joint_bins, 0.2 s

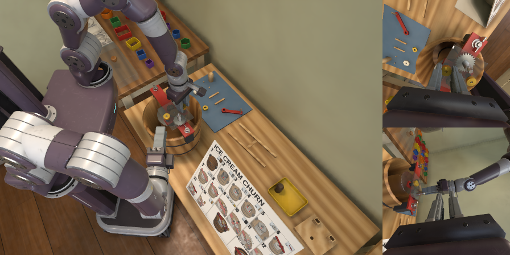R joints 13 29 49 100 -105 -91 93, 330 -28 387, -4 100 0, 0 0 100, 17. L joints -5 15 37 109 0 18 150, 367 161 269, 0 0 -100, -57 -82 0, 24. Torso joints 833. Base. Camera 508 -413 1078, -11 51 -86, 99 8 -8

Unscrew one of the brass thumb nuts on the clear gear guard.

128 128 128 128 128 128 128 46 128 128 128 128 128 128 128 96 128 128 128 128
